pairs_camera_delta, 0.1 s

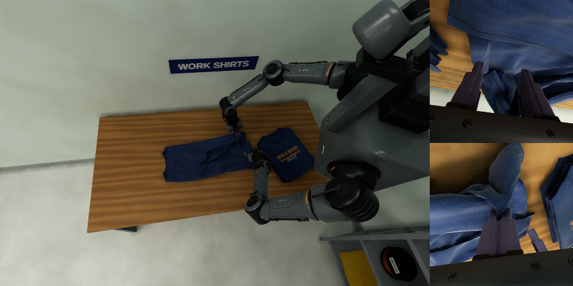R 152 -59 1326, 31 54 78, 93 -33 -14, 4. L 223 62 1325, -22 -16 96, -96 19 -19, 47. Base. Camera 1271, 8 -44 -89

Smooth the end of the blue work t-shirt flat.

R: position x=+0 y=-1 z=-2 rotation rx=+0.0 ry=+0.1 rz=+0.0 grip=-1 | L: position x=-4 y=-7 z=+4 rotation rx=+0.5 ry=+0.2 rz=-0.1 grip=-4 | base forward=+0 left=+0 turn_left=+0.0
